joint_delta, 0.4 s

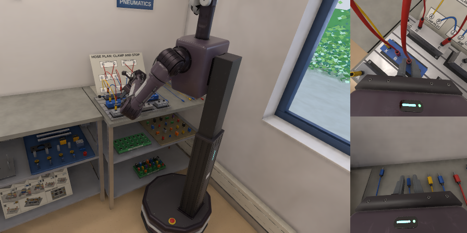R joints 24 55 -43 73 -4 -29 -104, 651 -482 888, 77 -28 -58, -34 -94 0, 22. L joints 25 22 -55 102 3 -86 67, 529 64 926, 55 16 -82, 26 -96 0, 12. Torso joints 815. Base. Camera -457 1032 1612, 43 -75 -51, -82 -56 14

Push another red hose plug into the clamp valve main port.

R501499500498499501500500 L499501495491502511503488 B500500500
